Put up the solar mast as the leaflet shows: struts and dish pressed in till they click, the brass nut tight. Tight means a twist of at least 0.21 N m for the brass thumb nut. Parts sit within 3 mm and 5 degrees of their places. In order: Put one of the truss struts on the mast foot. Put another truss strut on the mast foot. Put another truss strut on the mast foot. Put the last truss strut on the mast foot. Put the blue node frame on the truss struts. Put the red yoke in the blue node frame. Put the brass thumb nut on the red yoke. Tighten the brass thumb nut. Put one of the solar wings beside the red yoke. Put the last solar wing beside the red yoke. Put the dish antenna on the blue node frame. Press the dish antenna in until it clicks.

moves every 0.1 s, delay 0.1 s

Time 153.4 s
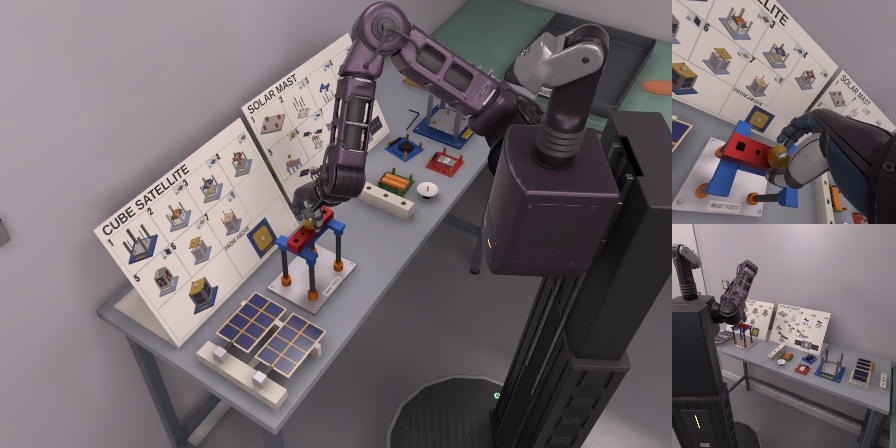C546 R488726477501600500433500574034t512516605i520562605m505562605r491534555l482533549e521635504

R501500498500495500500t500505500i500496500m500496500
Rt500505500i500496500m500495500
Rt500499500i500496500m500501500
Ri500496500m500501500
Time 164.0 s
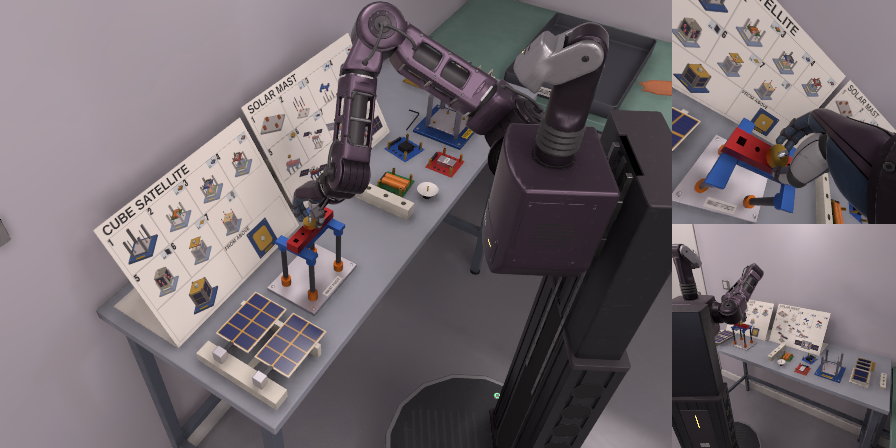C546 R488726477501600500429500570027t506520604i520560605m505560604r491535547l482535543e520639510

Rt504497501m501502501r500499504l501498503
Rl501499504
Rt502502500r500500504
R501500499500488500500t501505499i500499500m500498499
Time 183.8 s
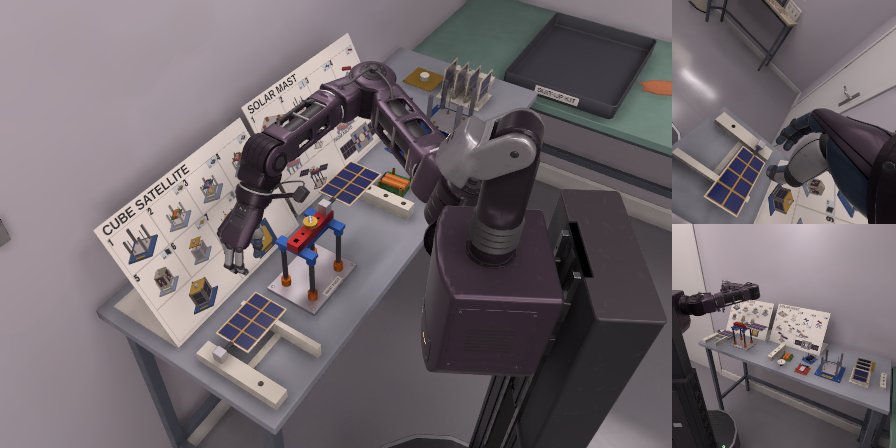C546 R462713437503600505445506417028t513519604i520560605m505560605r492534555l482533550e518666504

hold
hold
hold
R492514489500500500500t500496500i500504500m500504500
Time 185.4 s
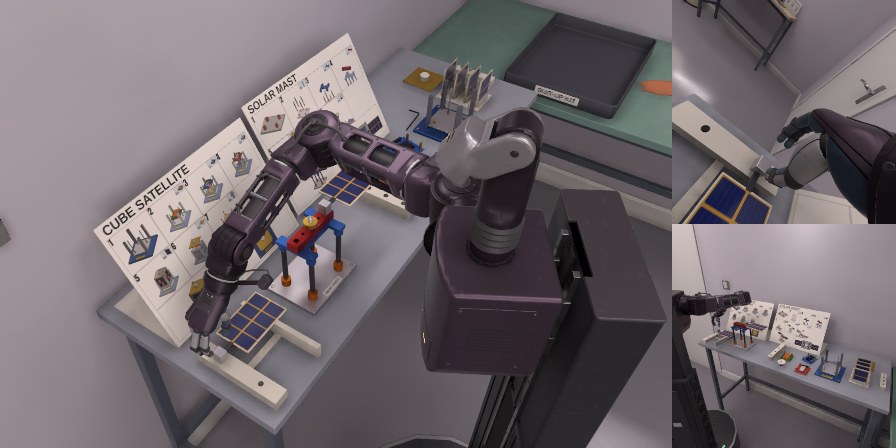C546 R444750420501600500445501417036t513515604i520564605m505564605r492534555l482533550e495682487

hold
R501499499
hold
hold
R501509501
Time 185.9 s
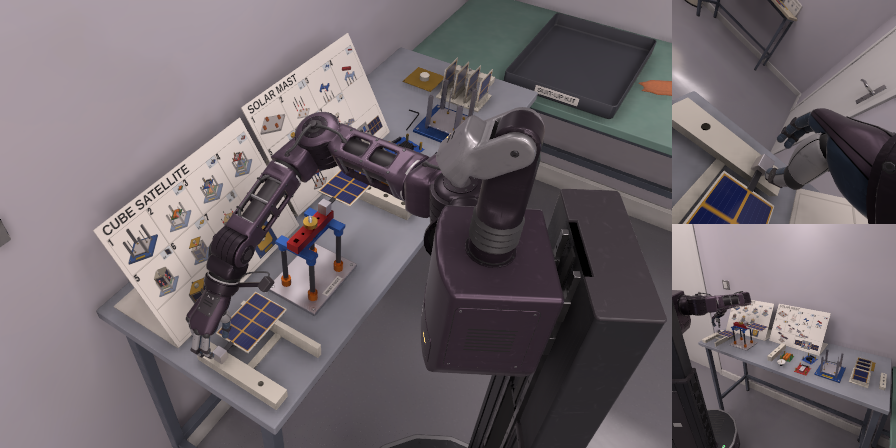C546 R444751420500600500445500417036t513515604i520564605m505564605r492534555l482533550e495683487

R501518502500500501500
R502522502
R501518501t500506500i500495500m500495500
R501510500
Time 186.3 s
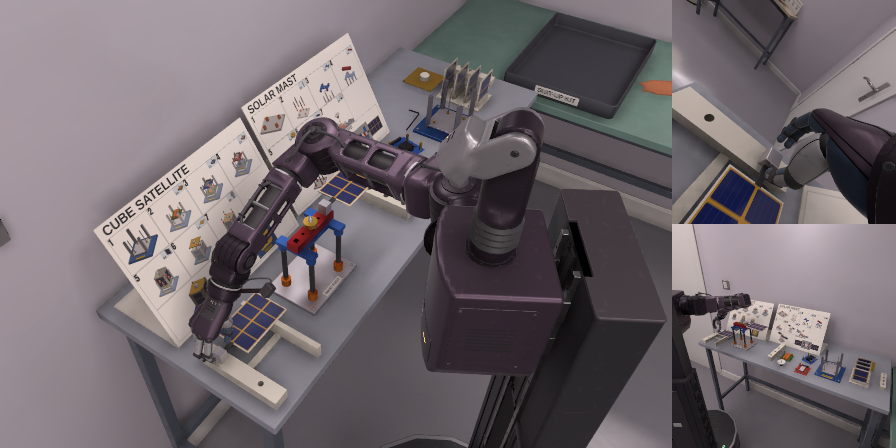C546 R445757421500600500445500417036t513515604i520564605m505564605r492534555l482533550e495686487

R501505499t500506500i500495500m500495500
Rt500504500i500495500m500495500
Rt500504500i500495500m500495500
Rt500504500i500495500m500495500
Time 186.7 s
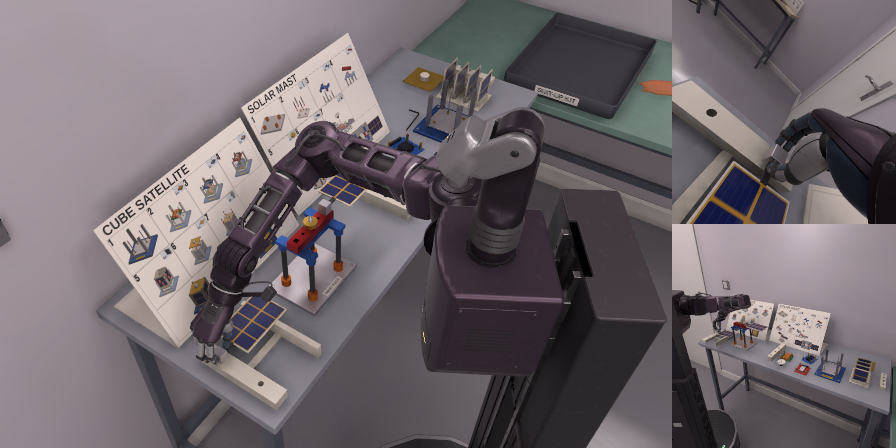C546 R445759421500600500445500417020t513523605i520556605m505556605r492534555l482533550e495688487

Rt500504500i500495500m500495500
Rt500501500i500499500m500499500
Rt501509497i499496498m500496498r500500499l500500499
Rt502518494i499492497m500492496r500500497l500500498
Rt502523491i498489496m499489495l501500498
Rr500500498l501501498
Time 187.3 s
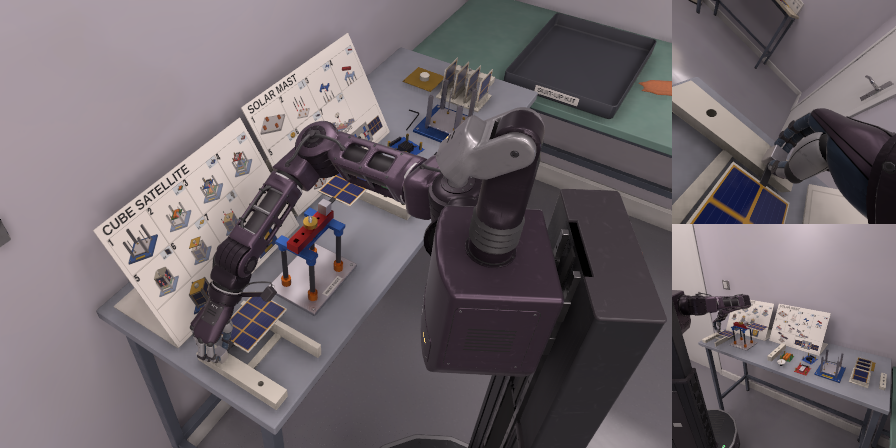C546 R445759421500600500445500417015t513525604i520554605m505554605r492534554l482533549e495688487

R501490499t502522491i498488496r500500498l501501498
R500475499m500489495r500500498l500500498e501485504
R500464499r500500498l500500498e502479506
R501464499500500500500e503480506
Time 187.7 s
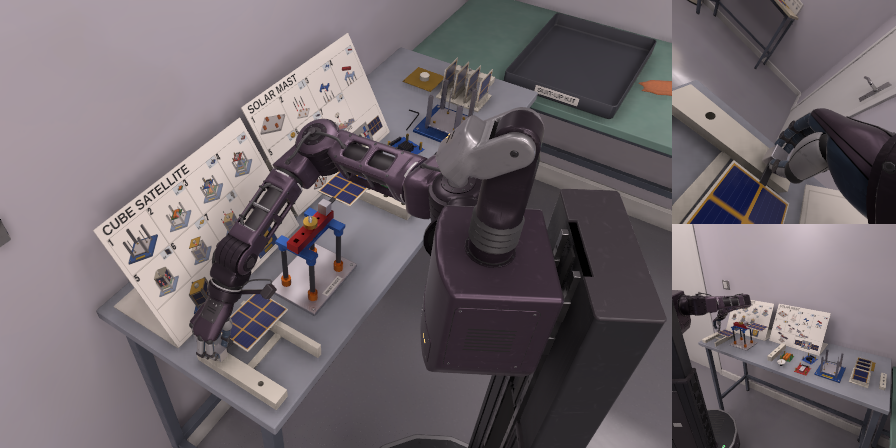C546 R444754421499600500445500417014t513526604i519553605m505553605r492534551l482534546e496683488

R502474499r500500498l500500498e503486505
R501486499
hold
Rr500501499l500501499
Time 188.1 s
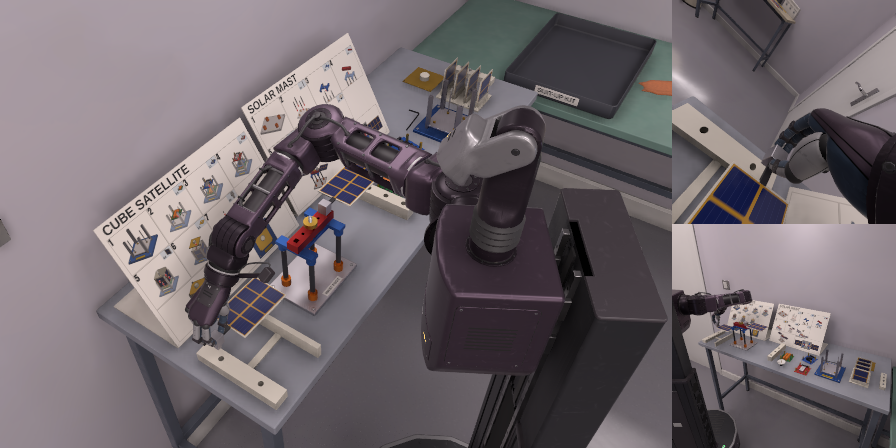C546 R445746421499600500445499417014t513526604i519553605m505553605r492534549l482534544e496680489

hold
hold
Rr500501499 B500504495
B500511487
B500519477
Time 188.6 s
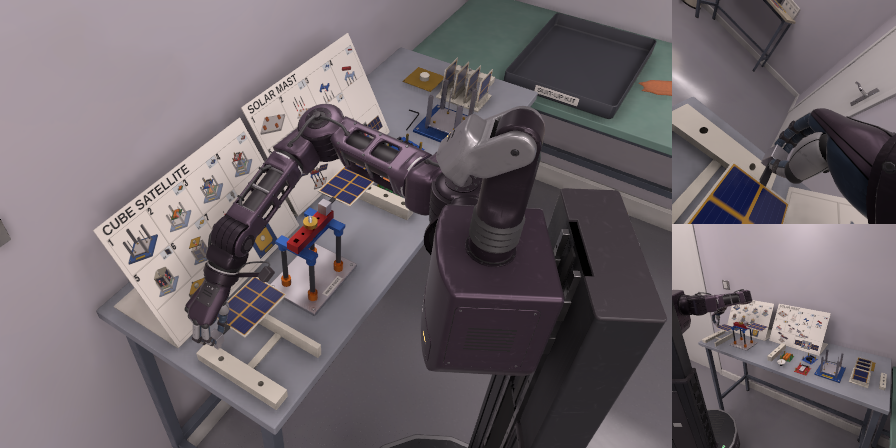C546 R445745421499600500445499417014t513526604i519553605m505553605r492535548l482535543e497680489

B501527467
B501535458
B502542449
B503548442
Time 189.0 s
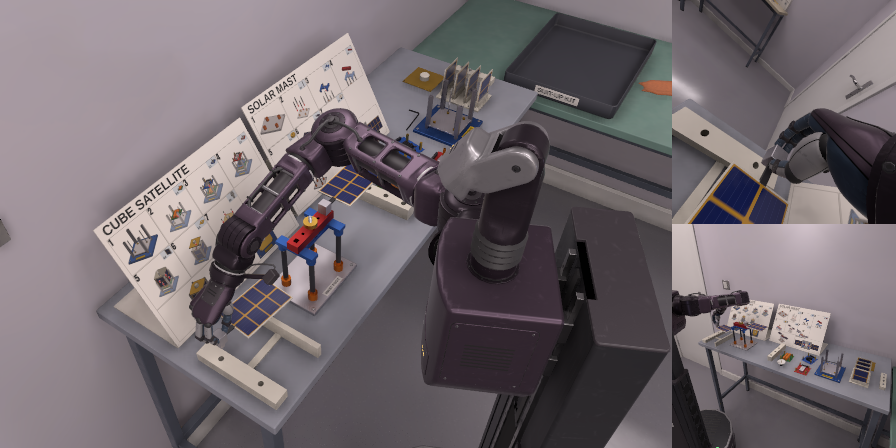C546 R447745421499600500437500422014t513526604i519553605m505553605r492536547l482535543e504680484

B503554436
B504560429
R500499497 B504562425
B505565420
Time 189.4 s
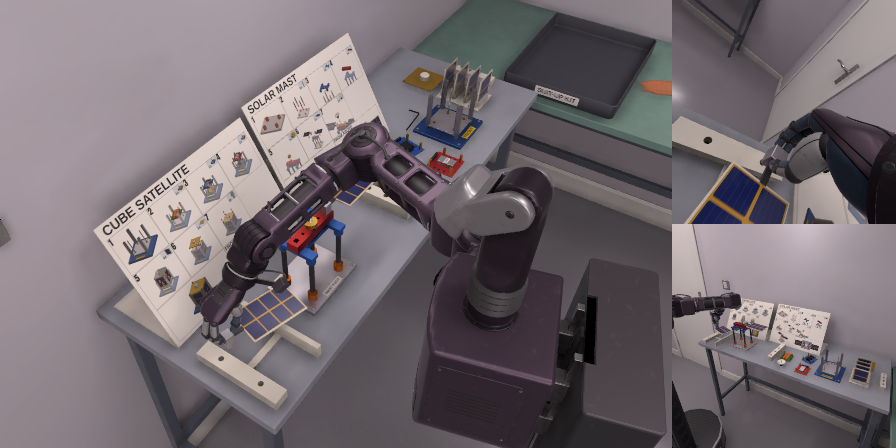C546 R450745421499600500424500435014t513526604i519553605m505553605r492536547l482535543e519680472

B505568417
B506571415
B505569416
B505570415
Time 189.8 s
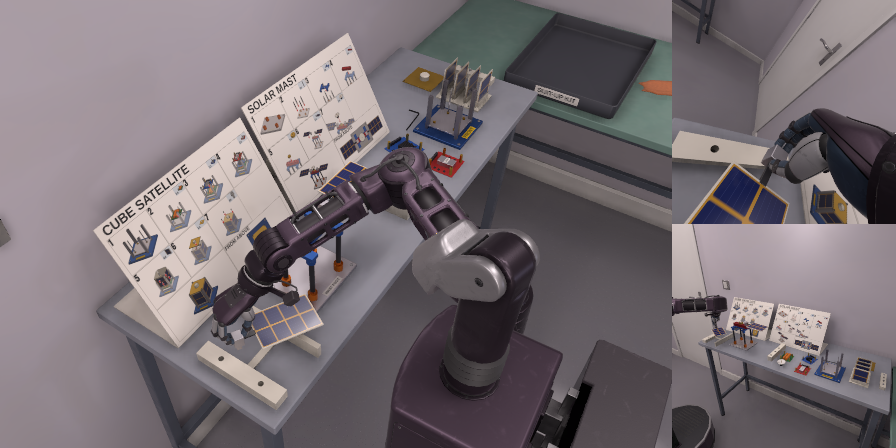C546 R455745420499600500411499455014t513526604i519553605m505553605r492536547l482535543e534680454

B505569417
Rt501522492r499501499 B505566420
B505562424
B504558430
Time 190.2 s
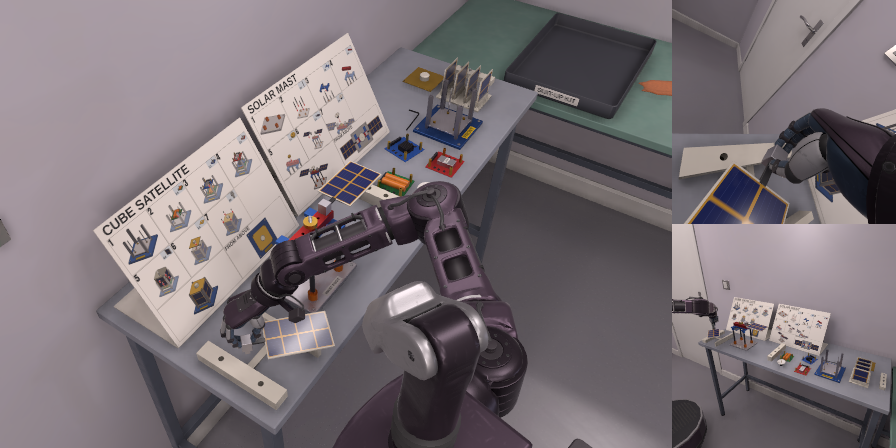C546 R460745417499600500403500477014t513526604i519553605m505553605r492536547l482535543e544680432

B503552438
B502548443
B502541450
B501533460
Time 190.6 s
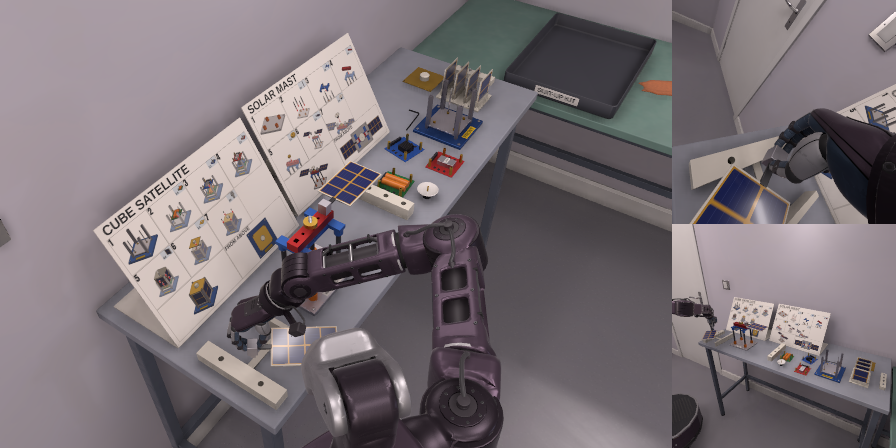C546 R463745415500600500400500496014t512526604i519553605m505553605r491536547l482535543e548680414

B501526469
B500517479
B500510488
hold
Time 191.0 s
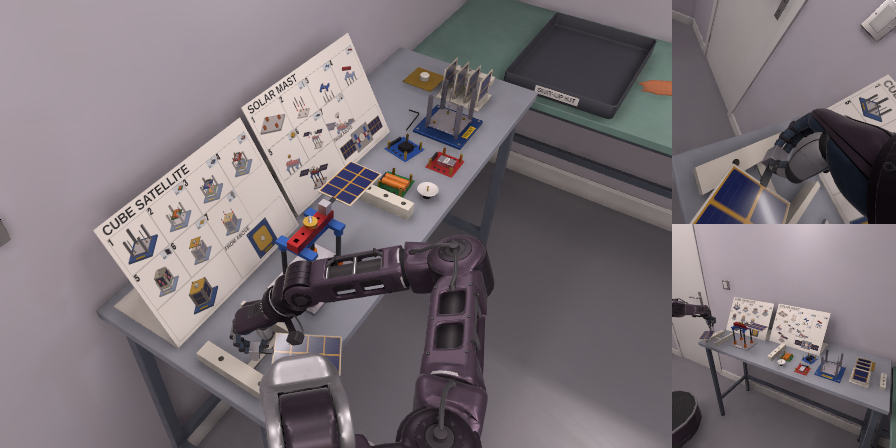C546 R464745414500600500400500506014t512526604i519553605m505553605r491536547l482535543e549680404

hold
hold
R501495504500506500500
R502491509500513500500
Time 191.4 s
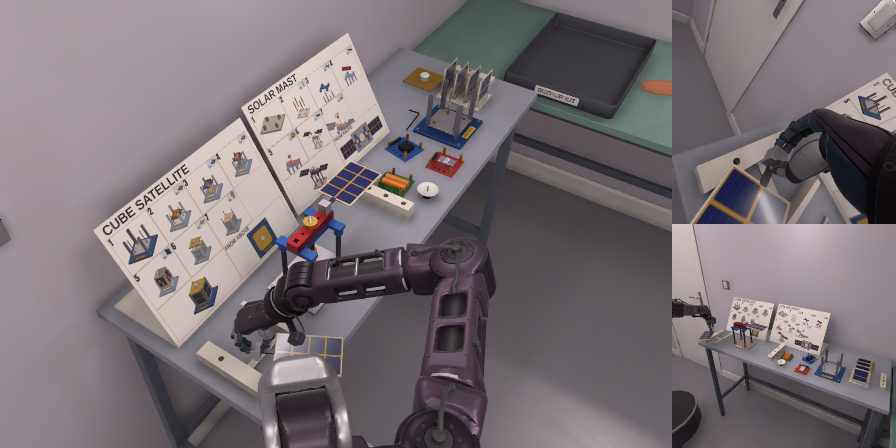C546 R464745414499600500400499506014t512526604i519553605m505553605r491536547l482535543e549680403

R504487515500518500500
R505486517500520500500
R506486518500521500500
R506486518500522500500
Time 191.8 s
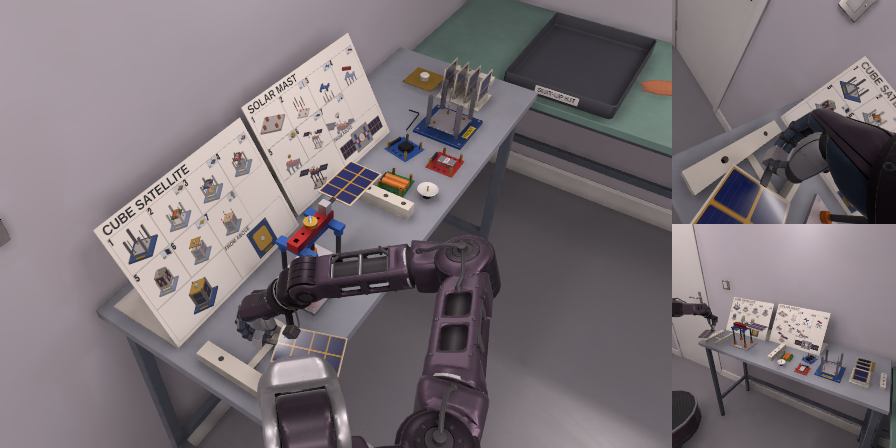C546 R466742419499600500403499526014t512525604i519553605m505553605r491536547l482535543e551678403

R506486517500522499500
R505486517501522499500
R505486518501522500500t503523491i499490497
R505486518501521500500
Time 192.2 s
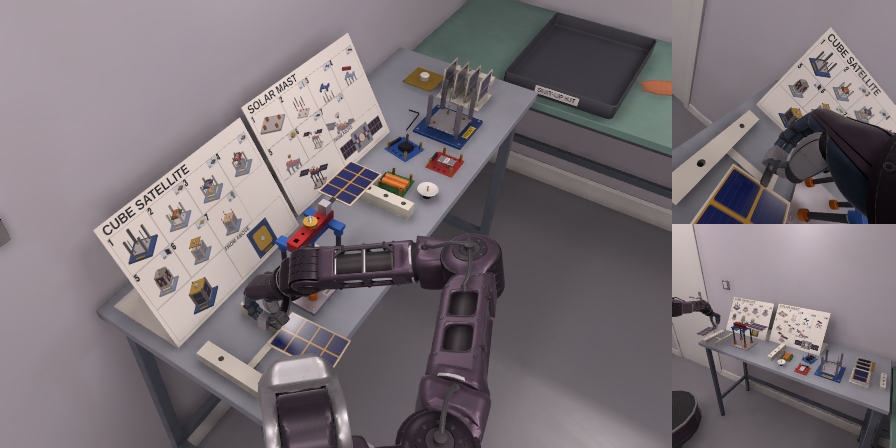C546 R468737426500600500415500553014t512525604i519553605m505553605r491536547l482535543e552677402

R506486518500521500500e498492501
R506485517500521500500
R505485517500521500500
R505485517500522499500
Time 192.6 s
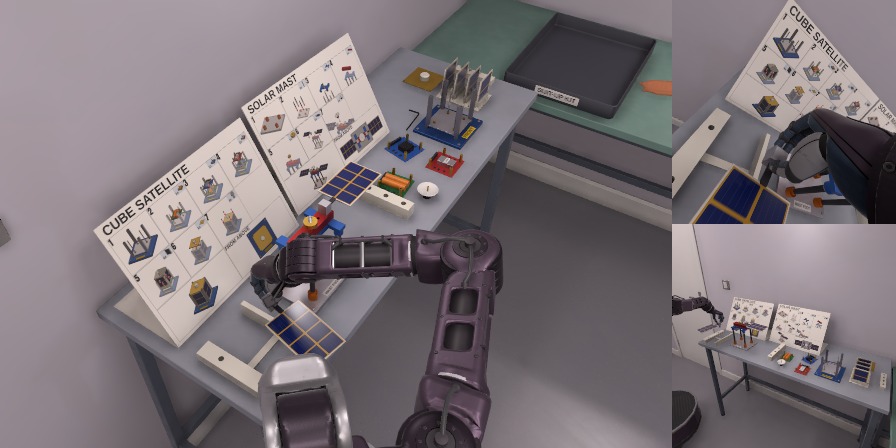C546 R470732434500600500433500574014t512526604i519553605m505553605r491536547l482535543e552675403

R505486518500522499500
R506486518500521500500
R506486518500521500500m500490496
R506486517500521500500
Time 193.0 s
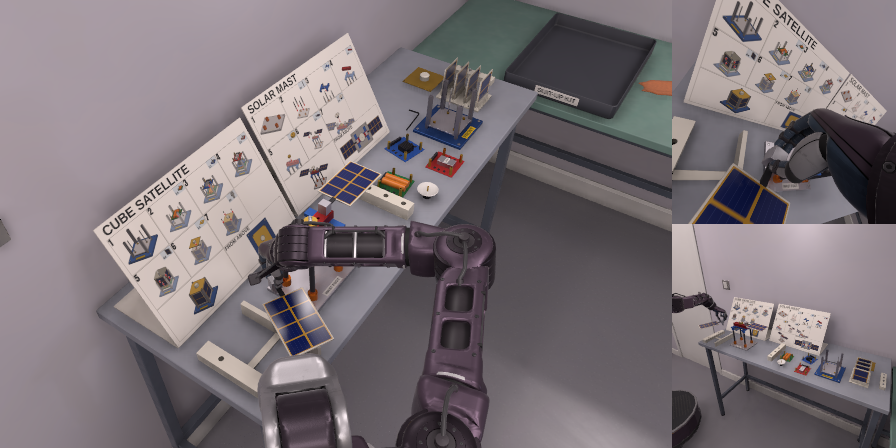C546 R472726441500600500457500590014t512526604i520553605m505553605r491536547l482535543e549673403

R505486517501522499500e487487502
R505486517501522499500e484481502
R505485518500522499500e482476501
R506485517500521500500e482475500
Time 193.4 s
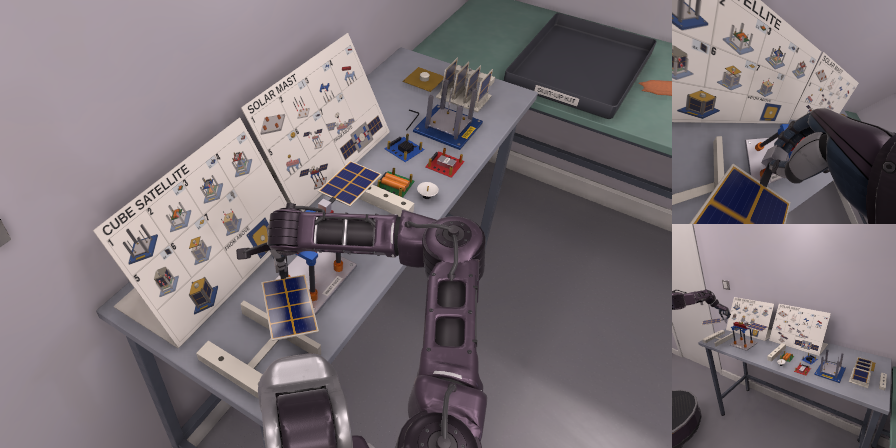C546 R475721448500600500484500599014t512526604i520553605m506553605r491536547l482535543e544669404

R506485518500521500500e480476499
R506485517500521500500e478476498
R506486517500522499500e475477497
R506486517501522499500e474479496
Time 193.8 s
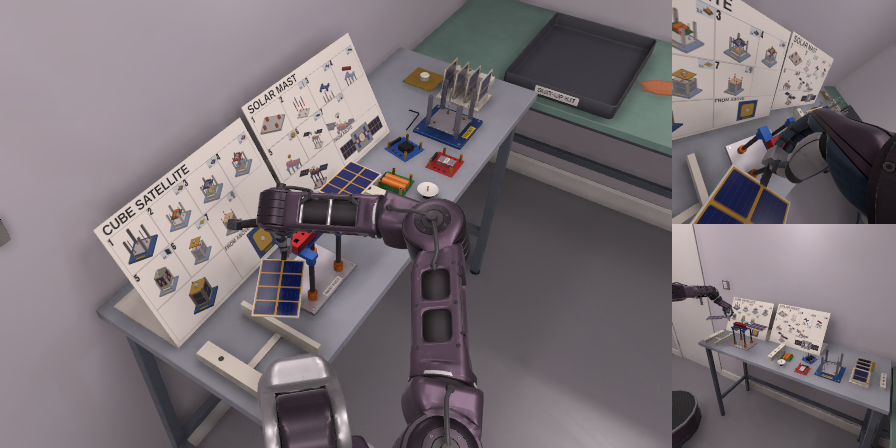C546 R477716455500600499512501599014t512526604i520553605m506553605r491536547l482535543e536660404

R505485517501521499500e474485496
R505486517500521500500e474493497
R505492516500520500500e473498498
R505501514500517500500e475503499
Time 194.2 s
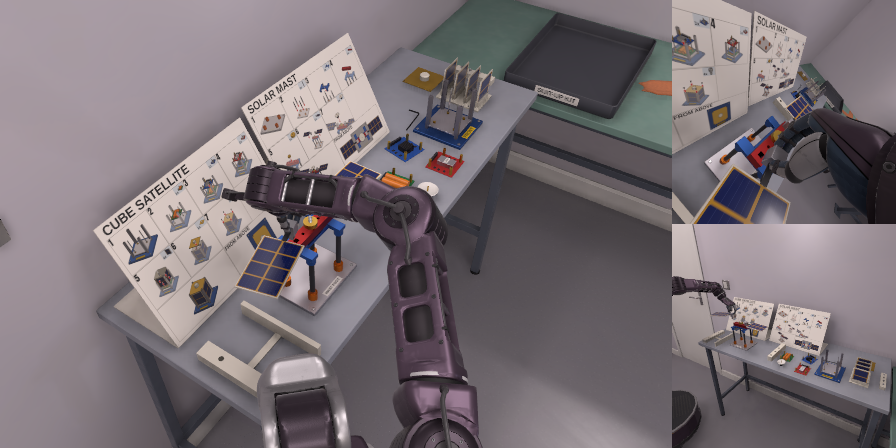C546 R479711462500600500539500592014t512526604i520553605m506553605r491536547l482535543e526653403

R503510509501511499500e482507500
R502515505501506500500e489510502
R501513501500503500500
R500508499500501500500
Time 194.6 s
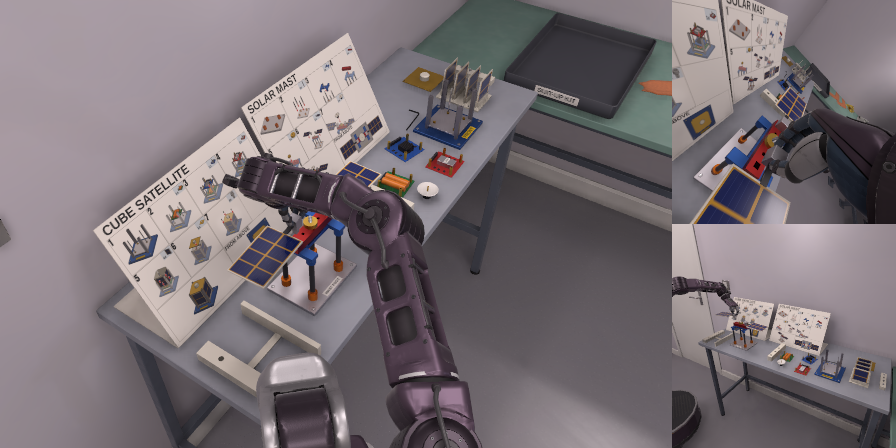C546 R481714467500600500554500584014t512526604i520553605m506553605r491536547l482535543e519655403

R499503498
hold
hold
hold
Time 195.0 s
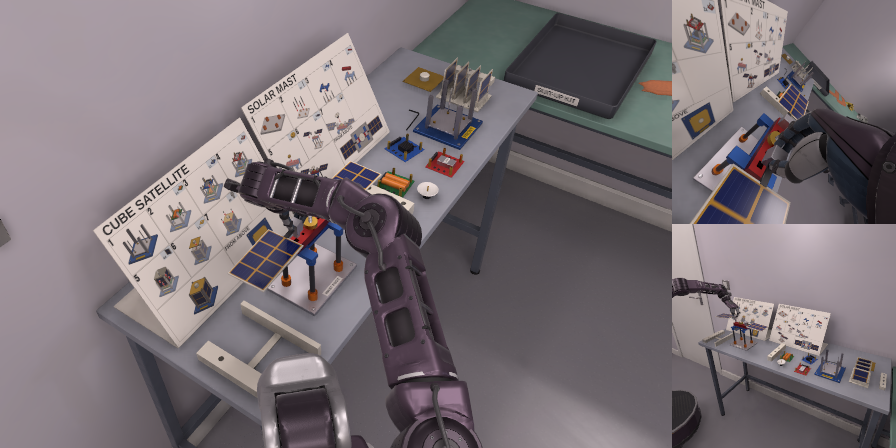C546 R481716467500600500555500583014t512526604i520553605m506553605r491536547l482535543e518657403

Rt504523490
hold
R500498498
hold
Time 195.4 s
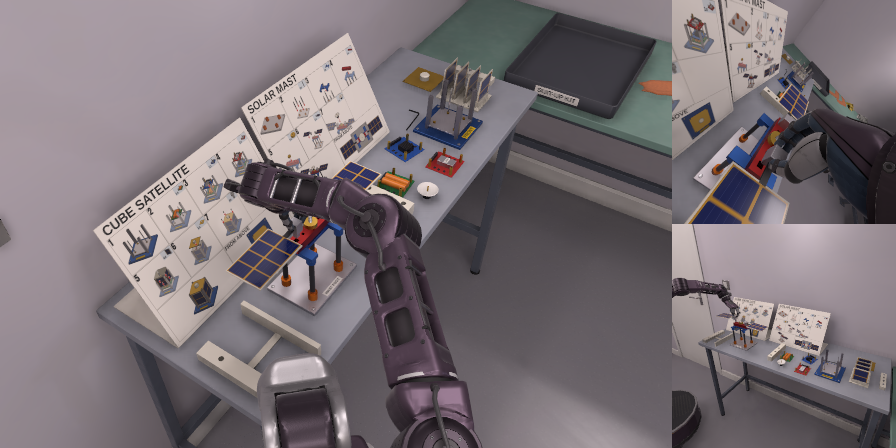C546 R481716467500600500555500584014t513526604i520553605m506553605r491536547l482535543e518657403

hold
R500499498
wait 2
R500501498499499501500
R499504498498499502500
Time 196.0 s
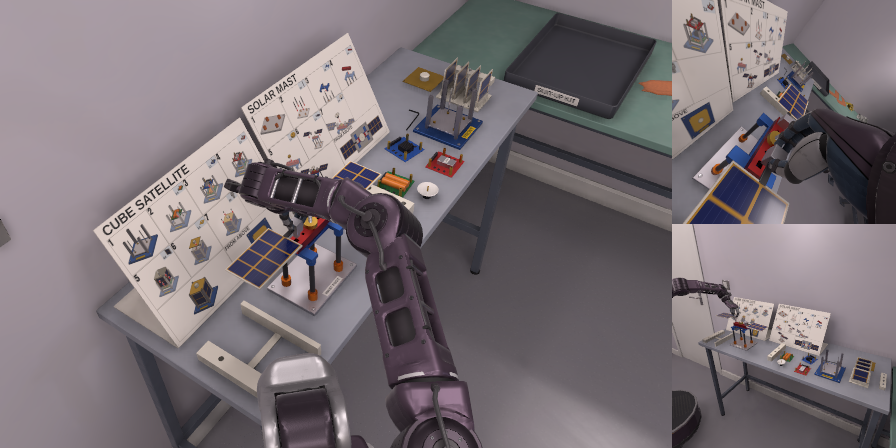C546 R481716467500600500555500584014t514526604i520553605m506553605r491536547l482535543e519657403

R499506498498499502500t502522491i499488496
R500506498
R500506498
R500505498
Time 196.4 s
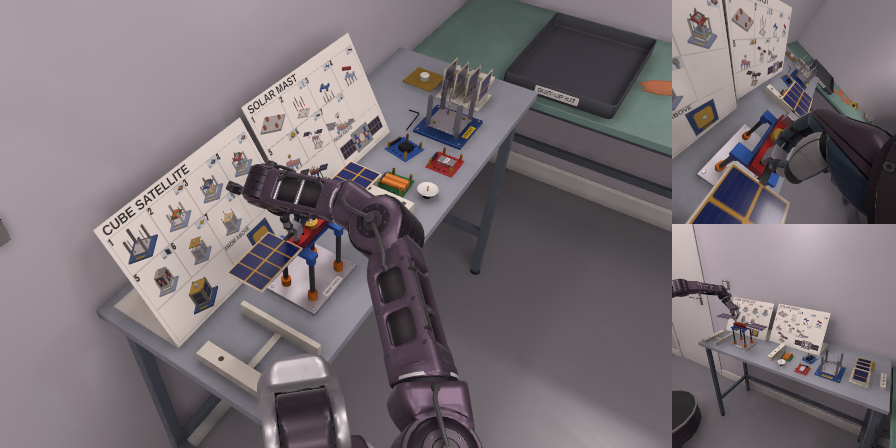C546 R481719467498600498554503584014t514526604i521553605m506553605r491536547l482535543e519658403

R499503499
hold
hold
R500499498
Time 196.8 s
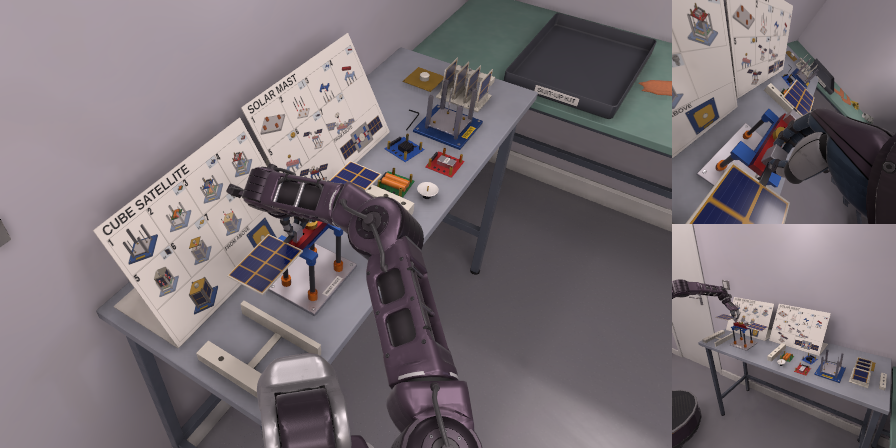C546 R481720467498600498554503584014t514526604i521553605m506553605r491536547l482535543e519659403

hold
hold
R499503498
R499507498
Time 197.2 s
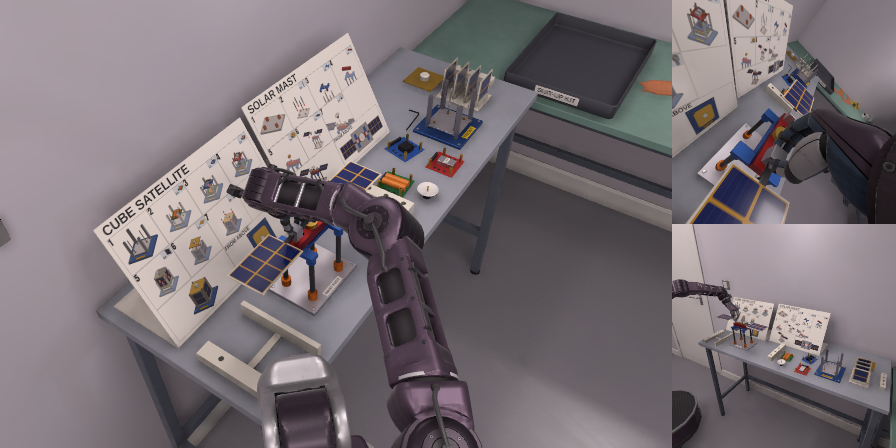C546 R481720467498600498554503584014t514526604i521553605m506553605r491536547l482535543e519659403

R499509498
R500507499
hold
R500501498
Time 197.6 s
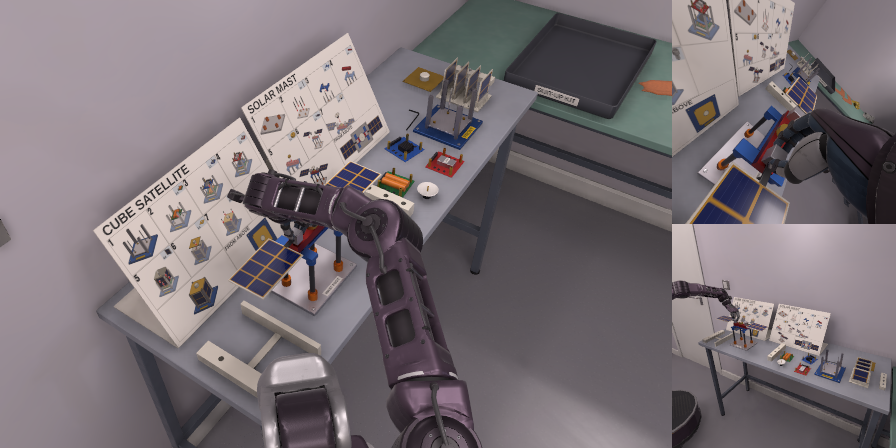C546 R481723467498600498554503584014t513526604i521553605m506553605r491536547l482535543e519661404

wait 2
R499499499t501517494i498492497m499493497
Rt500506498i499497499m500497499
Rt500499500i500501500m500501500
Rt500497500i501503500m500503500
